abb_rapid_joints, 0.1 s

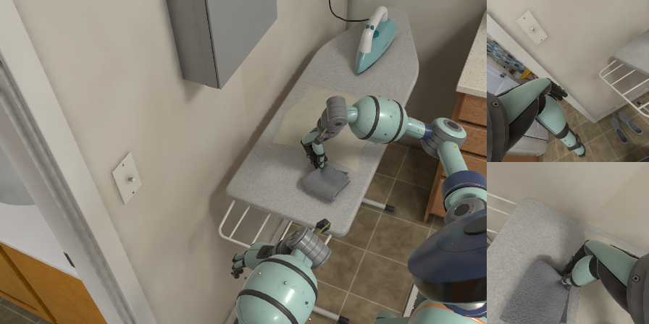R joints 51 68 -32 110 68 -101 47, 484 -409 928, -29 9 -95, 90 -30 -30, 0, tips 15 41 125, 22 53 126, 2 50 126, -12 47 122. L joints 122 32 -90 126 -95 90 -85, 426 52 1061, 0 0 -100, -100 0 0, 96, tips 15 12 123, 21 -106 124, 4 -106 125, -13 -107 122. Torso joints 303. Camera 117 577 2097, 36 -57 -74, -89 -45 -8
T_ROB_R: MoveAbsJ [51.4,68.4,-32.1,109.8,68.0,-100.9,46.9], vmax, fine, tool0;
T_ROB_R: g_MoveTo 0.0;
T_ROB_R: Set_thumb [15.2,41.1,125.4];
T_ROB_R: Set_index [21.8,53.0,126.4];
T_ROB_R: Set_middle [1.6,49.6,125.6];
T_ROB_R: Set_ring [-12.5,47.3,122.0];
T_ROB_L: MoveAbsJ [122.4,31.7,-90.2,126.4,-95.5,90.4,-85.3], vmax, fine, tool0;
T_ROB_L: g_MoveTo 96.0;
T_ROB_L: Set_thumb [15.0,12.0,123.1];
T_ROB_L: Set_index [21.1,-105.6,124.2];
T_ROB_L: Set_middle [4.0,-106.2,125.3];
T_ROB_L: Set_ring [-12.6,-106.9,121.5];
Set_torso [303.3];

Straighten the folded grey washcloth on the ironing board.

T_ROB_R: MoveAbsJ [53.0,67.1,-32.5,108.4,69.4,-104.4,47.3], vmax, fine, tool0;
T_ROB_R: Set_thumb [19.0,76.5,107.1];
T_ROB_R: Set_index [18.4,30.4,115.5];
T_ROB_R: Set_middle [4.5,39.5,120.4];
T_ROB_R: Set_ring [-12.5,47.4,122.0];
